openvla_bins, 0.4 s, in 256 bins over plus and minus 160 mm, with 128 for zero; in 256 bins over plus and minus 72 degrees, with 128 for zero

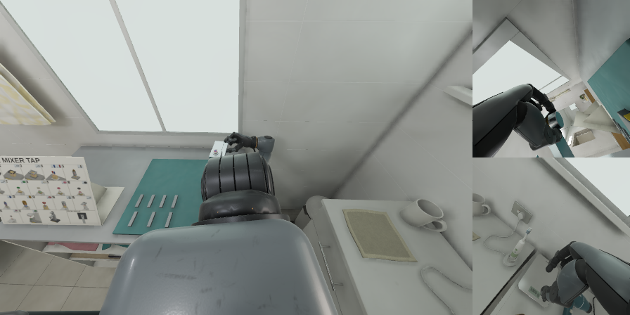R 519 396 162, 0 70 72, 100 0 0, 15, tips 17 25 123, 25 68 125, 6 44 75, -13 40 66. L -59 -51 787, -79 43 -43, 60 69 -41, 14, tips 17 -24 123, 25 -66 125, 6 -45 64, -14 -43 56. Base. Head 85 46. Camera 683, 0 -69 -72

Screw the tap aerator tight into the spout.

128 128 128 128 128 128 39 128 128 128 128 128 128 128 128 128 128 128 128 129 129 128 128 140 140 50 127 136 129 129 120 129 128 128 128 128 129 128 128 128 128 128 128
